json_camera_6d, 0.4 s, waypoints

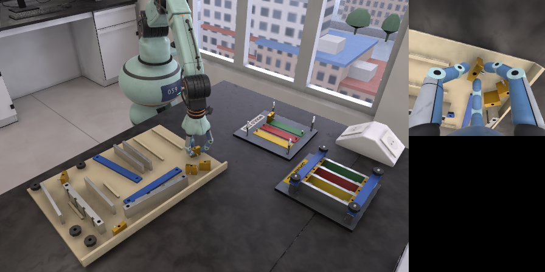R -31 45 1128, -3 78 62, 48 56 -68, 30, tips 0 -23 147, 20 12 146, -20 12 147. Base. Camera 733, 0 -82 -58
{"arm": {"position": [-0.031, 0.045, 1.128], "rotation": [0.877, -0.280, 0.391, 0.480, 0.556, -0.679], "gripper": 0.030, "thumb": [0.000, -0.023, 0.147], "index": [0.020, 0.012, 0.146], "middle": [-0.020, 0.012, 0.147]}, "base": [0.000, 0.000, 0.000]}

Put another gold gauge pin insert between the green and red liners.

{"arm": {"position": [-0.031, 0.048, 1.130], "rotation": [0.876, -0.280, 0.392, 0.481, 0.556, -0.678], "gripper": 0.024, "thumb": [0.000, -0.018, 0.147], "index": [0.016, 0.010, 0.146], "middle": [-0.016, 0.010, 0.147]}, "base": [0.000, 0.000, 0.000]}
